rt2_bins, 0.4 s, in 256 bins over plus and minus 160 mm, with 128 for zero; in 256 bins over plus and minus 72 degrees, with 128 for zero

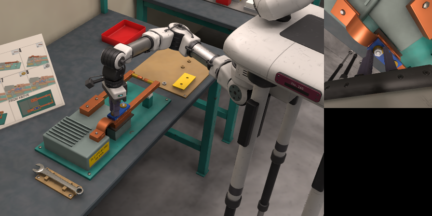R 573 324 988, -1 1 -100, 94 -34 -1, 24. Base. Camera -378 1173 2044, 50 -59 -63, -73 -68 5

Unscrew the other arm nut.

0 128 128 128 127 127 85 199 128 128 128
